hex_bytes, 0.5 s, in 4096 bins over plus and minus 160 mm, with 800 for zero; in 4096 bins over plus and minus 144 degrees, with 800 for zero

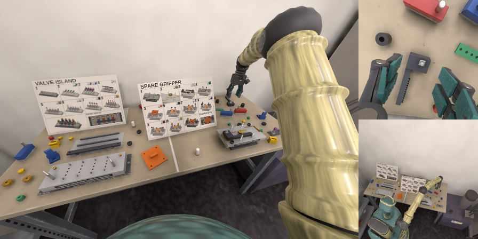R 400 409 803, 0 100 0, -99 0 -11, 62. Base. Camera 502, 0 63 78, 100 0 0

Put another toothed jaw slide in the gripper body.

7FA7FD892800800807729800800800
